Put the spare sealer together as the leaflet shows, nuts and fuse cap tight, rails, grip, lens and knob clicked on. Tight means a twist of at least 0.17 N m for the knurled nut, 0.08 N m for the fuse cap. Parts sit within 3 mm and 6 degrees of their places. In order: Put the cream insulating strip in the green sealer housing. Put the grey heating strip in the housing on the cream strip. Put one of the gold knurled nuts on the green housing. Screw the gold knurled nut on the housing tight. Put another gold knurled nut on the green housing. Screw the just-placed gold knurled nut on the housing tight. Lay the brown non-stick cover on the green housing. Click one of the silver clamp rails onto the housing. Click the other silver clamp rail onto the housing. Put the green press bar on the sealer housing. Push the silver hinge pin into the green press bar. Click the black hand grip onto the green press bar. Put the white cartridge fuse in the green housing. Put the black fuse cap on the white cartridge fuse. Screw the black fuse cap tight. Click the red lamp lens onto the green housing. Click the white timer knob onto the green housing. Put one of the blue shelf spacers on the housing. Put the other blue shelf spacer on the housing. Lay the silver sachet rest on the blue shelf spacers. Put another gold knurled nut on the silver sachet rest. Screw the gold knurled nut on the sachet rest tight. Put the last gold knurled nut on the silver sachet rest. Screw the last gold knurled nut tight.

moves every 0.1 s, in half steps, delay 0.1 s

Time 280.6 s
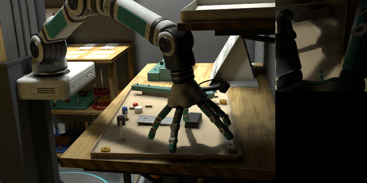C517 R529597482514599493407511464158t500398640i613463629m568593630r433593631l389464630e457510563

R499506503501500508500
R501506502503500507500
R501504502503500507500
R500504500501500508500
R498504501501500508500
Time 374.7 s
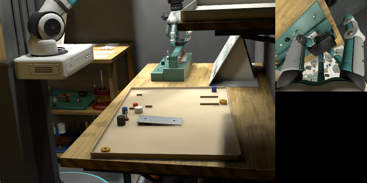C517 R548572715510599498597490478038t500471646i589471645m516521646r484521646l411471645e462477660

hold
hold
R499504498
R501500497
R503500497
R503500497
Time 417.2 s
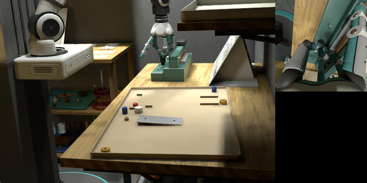C517 R523582689500600500578500437010t500488645i604466637m508511646r492511646l397466637e450462646

R497482499500398500500t500505497i497501502m496494496r503495497l506502504
R497494497500396500500t500493504i511496490m502504502r499504503l488496491
R499510498500394500500l488496491
R499522498500400500500i510497492
R497518499500466500500i505498495l495498496
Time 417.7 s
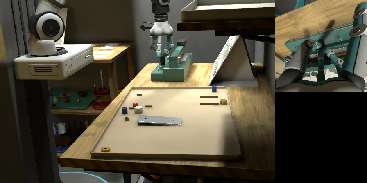C517 R523582689500600500598500520009t500487646i609464632m508510646r492510646l391464632e450461646

R495512498500550500500m501502501
R495512498500596500500i501500499m501503501
R495512498501608502500m500504502r499503502
R496512500501608502500l498500498
R496510500501608502500m500505502r498503502
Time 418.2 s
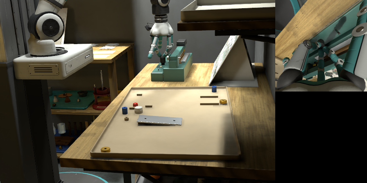C517 R523582689501600500590499456009t500486646i613463629m508509645r493510645l389464631e450462646

R496508500501582502500t500499501m500505503
R496496500501502502500m501505503r498503503l497499497
R497484499500430500500m501505503r498503503
R497484497500400500500
R497490497500394500500t500501499m500499499r501499499
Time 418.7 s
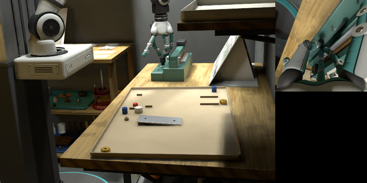C517 R523580689500600500594500467016t500485647i613464629m508514648r490513648l388464630e449461646

R497506499500394500500
R499522498500396500500m500498498r501498498
R499522498500450500500m500499499
R497510499500536500500
R497510499500590500500
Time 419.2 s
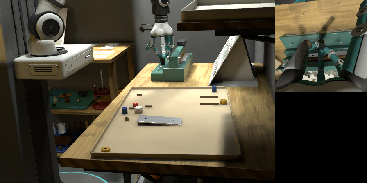C517 R523583689500600500599500517012t500487646i613464629m508512646r492511646l388464630e451462647

R497510499500606500500t500499501
R497508499500608500500m500499501r501500501
R497508499500608500500
R497506499500594500500
R497496499501520502500
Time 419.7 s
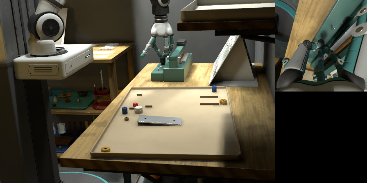C517 R523583689501600500576499435012t500486646i613464629m508511647r492511647l388464630e451462647

R497484499501440502500t500499501
R497482499500402500500
R497488499501396497500
R497504499502394499500t500501499m500500499r500500499
R497518499500394500500
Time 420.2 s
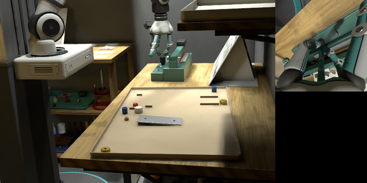C517 R523581689500600500600500502012t500486647i613464629m508511647r492511647l388464630e450461646

R497522499500434500500
R497512499500518500500
R496510500500582500500r500502502
R496510500501606502500r499502502
R496510500501610502500t500499501r499503503
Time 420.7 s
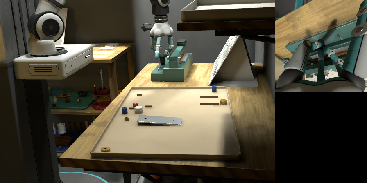C517 R523583689501600500600499492010t500487646i613464629m508511646r493510645l388464630e450462647

R496510500501608502500
R496510500501602502500r498503503
R496500500500536500500r498504503
R496486501500452500500
R497482499500408500500r498504503
